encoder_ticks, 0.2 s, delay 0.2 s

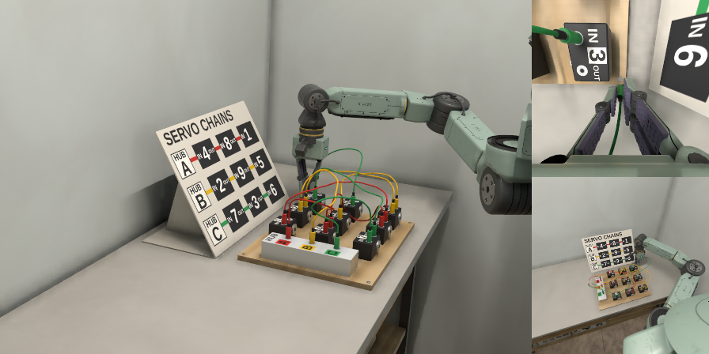R joints 62 104 -84 96 -75 94 -55, 735 -110 48, 0 0 -100, 100 0 0, 10. Torso joints 599. Base. Camera 175 1448 604, 38 -87 -30, -91 -41 3
2748,3235,1088,3138,1191,3119,1428,10,599,0,0,2048

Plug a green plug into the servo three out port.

2749,3253,1106,3125,1209,3139,1421,5,599,0,0,2048
